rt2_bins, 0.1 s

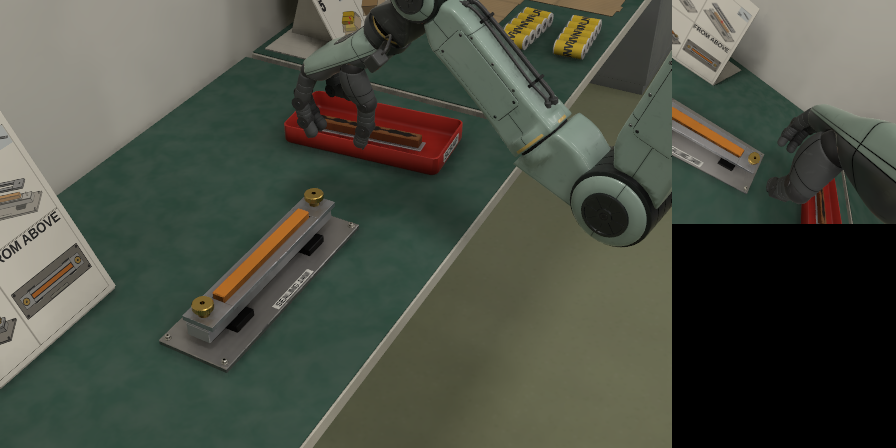R 597 113 1024, 0 0 -100, 97 24 0, 55, tips 19 19 149, 31 93 150, 8 93 150, -13 48 79. Camera -263 870 1737, 60 -52 -61, -68 -74 -4

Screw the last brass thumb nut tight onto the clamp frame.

0 125 123 134 128 128 128 122 128 125 128 128 131 128 128 130 128 128 128 128
